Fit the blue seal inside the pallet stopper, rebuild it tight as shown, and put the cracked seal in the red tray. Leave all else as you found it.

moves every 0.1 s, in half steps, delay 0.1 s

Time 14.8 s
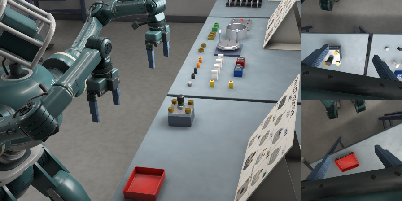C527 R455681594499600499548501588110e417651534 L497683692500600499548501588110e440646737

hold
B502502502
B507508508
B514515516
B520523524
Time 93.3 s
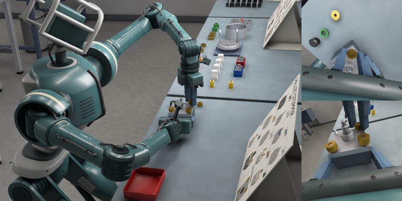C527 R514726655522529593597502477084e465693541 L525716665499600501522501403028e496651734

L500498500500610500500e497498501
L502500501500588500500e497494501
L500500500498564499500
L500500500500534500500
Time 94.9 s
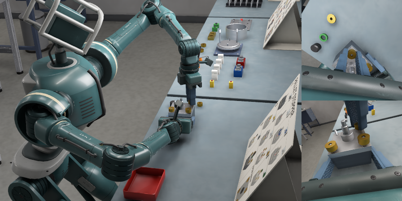C527 R514726655522529593597502477084e465693541 L525716665499600501549501413020e494645733

L499498497500386500500
L498500499500388500500
L498500499500386500500e493484492
L498500499500384500500e499496497
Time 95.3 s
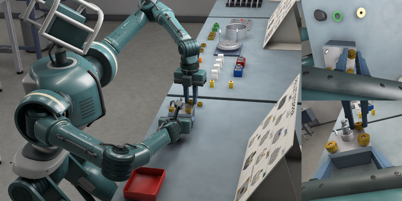C527 R514726655522529593597502477084e465693541 L525716666499600500598501481020e492641731

L498500499500384500500e503504504
L498500499500388500500e501502503
L498500499500386500500e499502502
L499500497500386500500e500500500
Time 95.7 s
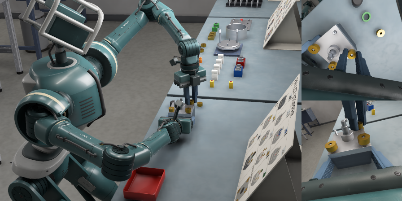C527 R514726655522529593597502477084e465693541 L524716667499600500577501563020e492641731

L499500497498386499500e502502501
L499500497498388499500e499500502
L500500500500386500500e499502502
L500500500500386500500e500500500
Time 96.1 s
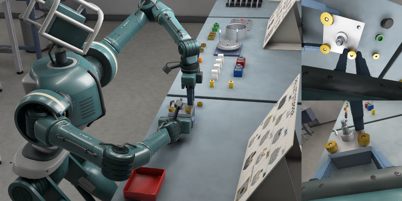C527 R514726655522529593597502477084e465693541 L523716666500600499502501600020e492641731

L500500500500386500500e502500501
L500500500500386500500e500500500
L500500500500386500500e500502500
L500500500500384500500e500500500
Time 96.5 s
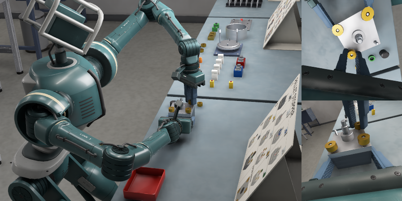C527 R514726655522529593597502477084e465693541 L523716666501600500424501565020e492641731

L498500499500390500500
L498500499500410500500
L498500499500436500500
L498500499500466500500
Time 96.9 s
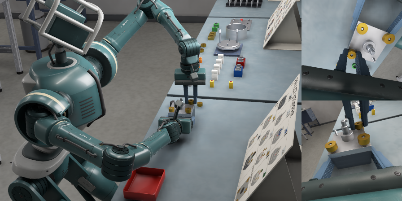C527 R514726655522529593597502477084e465693541 L524716665501600500400501503020e491638729

hold
L498500499500498500500
hold
hold
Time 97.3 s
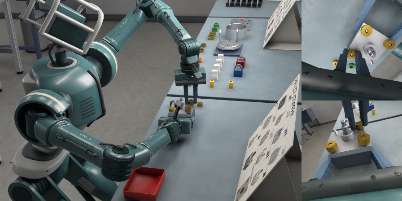C527 R514726655521529593597502477084e465693541 L524716665501600500400501497020e491637729

L500500500500502500514
L500500500500502500508
hold
hold
